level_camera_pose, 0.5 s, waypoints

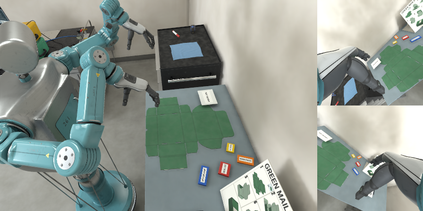R -114 501 527, 0 100 0, 100 0 -4, 96, tips 15 -12 123, 21 106 124, 4 106 125. L -136 485 906, 0 100 0, -100 0 4, 96, tips 15 12 123, 21 -106 124, 4 -106 125. Base. Camera 988, -7 70 71, 100 9 0
R472625382500600500600500496096t500500500i500500500m500500500 L466621477500600500400500504096t500500500i500500500m500500500 B500500500

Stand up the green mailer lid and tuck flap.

B506627530
